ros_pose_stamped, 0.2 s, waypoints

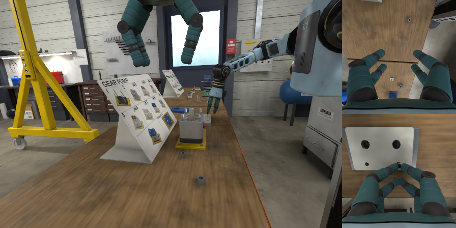R 431 -288 47, 21 4 -98, 22 -98 1, 3, tips 19 -8 131, 19 11 131, -19 6 130, -19 -6 130. L 380 376 310, 0 0 -100, -96 -27 0, 57, tips 18 37 131, 19 -36 131, -19 -37 131, -19 37 131. Base. Camera 254 627 294, 41 -87 -27, -91 -41 -5
right_pose: {position: {x: 0.4312, y: -0.2883, z: 0.0466}, orientation: {x: -0.988, y: -0.110, z: -0.106, w: 0.009}}
right_gripper: {position: 0.0026}
right_thumb: {thumb_x: 0.0186, thumb_y: -0.0079, thumb_z: 0.1309}
right_index: {index_x: 0.0186, index_y: 0.0108, index_z: 0.1307}
right_middle: {middle_x: -0.0186, middle_y: 0.0058, middle_z: 0.1303}
right_ring: {ring_x: -0.0186, ring_y: -0.0058, ring_z: 0.1303}
left_pose: {position: {x: 0.3795, y: 0.3755, z: 0.3103}, orientation: {x: -0.797, y: 0.603, z: 0.002, w: 0.000}}
left_gripper: {position: 0.0571}
left_thumb: {thumb_x: 0.0183, thumb_y: 0.0368, thumb_z: 0.1308}
left_index: {index_x: 0.0186, index_y: -0.0365, index_z: 0.1311}
left_middle: {middle_x: -0.0186, middle_y: -0.0367, middle_z: 0.1313}
left_ring: {ring_x: -0.0186, ring_y: 0.0365, ring_z: 0.1312}
base: {forward: 0.0000, left: 0.0000, turn_left: 0.000}

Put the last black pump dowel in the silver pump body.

right_pose: {position: {x: 0.4314, y: -0.2888, z: 0.0504}, orientation: {x: -0.988, y: -0.110, z: -0.105, w: 0.009}}
right_gripper: {position: 0.0000}
right_thumb: {thumb_x: 0.0186, thumb_y: -0.0010, thumb_z: 0.1280}
right_index: {index_x: 0.0186, index_y: -0.0022, index_z: 0.1257}
right_middle: {middle_x: -0.0186, middle_y: -0.0041, middle_z: 0.1254}
right_ring: {ring_x: -0.0186, ring_y: 0.0041, ring_z: 0.1254}
left_pose: {position: {x: 0.3794, y: 0.3755, z: 0.3103}, orientation: {x: -0.797, y: 0.603, z: 0.002, w: 0.000}}
left_gripper: {position: 0.0582}
left_thumb: {thumb_x: 0.0183, thumb_y: 0.0373, thumb_z: 0.1308}
left_index: {index_x: 0.0186, index_y: -0.0366, index_z: 0.1311}
left_ring: {ring_x: -0.0186, ring_y: 0.0367, ring_z: 0.1312}
base: {forward: 0.0001, left: -0.0001, turn_left: 0.000}
